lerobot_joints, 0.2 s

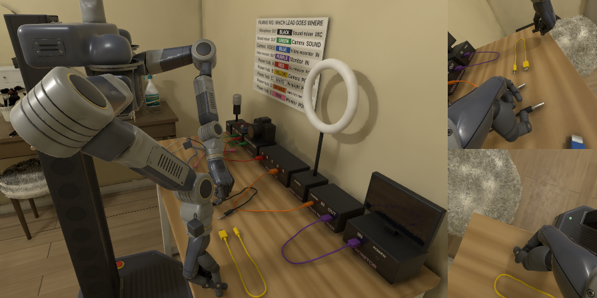R joints 97 94 -141 114 -133 51 51, 252 -495 25, 61 -35 -71, -77 -3 -64, 0, tips 30 55 118, 19 39 121, 6 45 63, -10 43 56, -22 42 51. L joints -15 93 -141 84 -131 1 -103, 316 -173 21, -25 -8 -97, -31 95 1, 10, tips 17 -29 106, 17 -65 108, 7 -44 74, -10 -40 66, -21 -39 60. Torso joints 581. Base. Camera 131 -900 567, 27 87 -43, 96 -29 0
{"right_j1.pos": 97.2, "right_j2.pos": 94.0, "right_j3.pos": -140.6, "right_j4.pos": 113.6, "right_j5.pos": -133.0, "right_j6.pos": 50.8, "right_j7.pos": 50.6, "right_grip.pos": 0, "right_thumb_x.pos": 30.0, "right_thumb_y.pos": 55.3, "right_thumb_z.pos": 118.1, "right_index_x.pos": 18.8, "right_index_y.pos": 39.1, "right_index_z.pos": 120.6, "right_middle_x.pos": 6.4, "right_middle_y.pos": 44.9, "right_middle_z.pos": 62.9, "right_ring_x.pos": -10.1, "right_ring_y.pos": 42.9, "right_ring_z.pos": 56.1, "right_little_x.pos": -21.8, "right_little_y.pos": 41.6, "right_little_z.pos": 50.7, "left_j1.pos": -14.8, "left_j2.pos": 92.6, "left_j3.pos": -140.8, "left_j4.pos": 84.2, "left_j5.pos": -130.5, "left_j6.pos": 1.1, "left_j7.pos": -103.2, "left_grip.pos": 11, "left_thumb_x.pos": 17.2, "left_thumb_y.pos": -29.0, "left_thumb_z.pos": 106.3, "left_index_x.pos": 17.4, "left_index_y.pos": -65.3, "left_index_z.pos": 107.8, "left_middle_x.pos": 6.6, "left_middle_y.pos": -43.6, "left_middle_z.pos": 74.0, "left_ring_x.pos": -10.2, "left_ring_y.pos": -40.0, "left_ring_z.pos": 66.0, "left_little_x.pos": -21.0, "left_little_y.pos": -38.8, "left_little_z.pos": 59.8, "t1.pos": 581.0, "forward.pos": 0.0, "left.pos": 0.0, "turn_left.pos": 0.0}

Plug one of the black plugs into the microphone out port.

{"right_j1.pos": 97.1, "right_j2.pos": 93.9, "right_j3.pos": -140.6, "right_j4.pos": 113.6, "right_j5.pos": -133.0, "right_j6.pos": 50.8, "right_j7.pos": 50.6, "right_grip.pos": 0, "right_thumb_x.pos": 21.6, "right_thumb_y.pos": 77.1, "right_thumb_z.pos": 104.8, "right_index_x.pos": 24.5, "right_index_y.pos": 14.5, "right_index_z.pos": 102.5, "right_middle_x.pos": 6.3, "right_middle_y.pos": 44.7, "right_middle_z.pos": 63.1, "right_ring_x.pos": -10.7, "right_ring_y.pos": 43.0, "right_ring_z.pos": 55.4, "right_little_x.pos": -21.1, "right_little_y.pos": 41.8, "right_little_z.pos": 51.3, "left_j1.pos": -14.5, "left_j2.pos": 89.8, "left_j3.pos": -140.4, "left_j4.pos": 82.4, "left_j5.pos": -131.6, "left_j6.pos": 1.2, "left_j7.pos": -104.2, "left_grip.pos": 11, "left_thumb_x.pos": 17.1, "left_thumb_y.pos": -28.7, "left_thumb_z.pos": 106.1, "left_index_x.pos": 17.1, "left_index_y.pos": -65.7, "left_index_z.pos": 107.6, "left_middle_x.pos": 6.6, "left_middle_y.pos": -43.9, "left_middle_z.pos": 73.5, "left_ring_x.pos": -10.2, "left_ring_y.pos": -40.0, "left_ring_z.pos": 65.9, "left_little_x.pos": -20.9, "left_little_y.pos": -39.2, "left_little_z.pos": 59.4, "t1.pos": 581.0, "forward.pos": 0.0, "left.pos": 0.0, "turn_left.pos": 0.0}
